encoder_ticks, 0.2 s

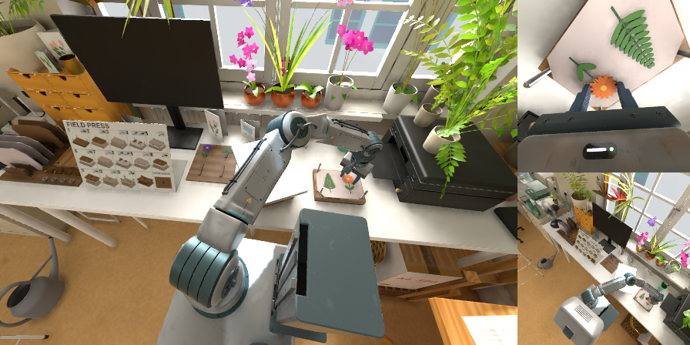R joints 106 73 -51 67 59 61 -36, -369 -507 48, -3 -6 -100, 83 -56 0, 49. Torso joints 506. Base. Head -80 53. Camera -64 76 775, 10 -60 -80, -99 -17 0
3255,2884,1468,2808,2720,2738,1635,49,506,0,0,2048,1135,2647

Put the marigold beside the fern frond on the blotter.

3258,2886,1468,2803,2719,2740,1636,43,506,0,0,2048,1135,2647
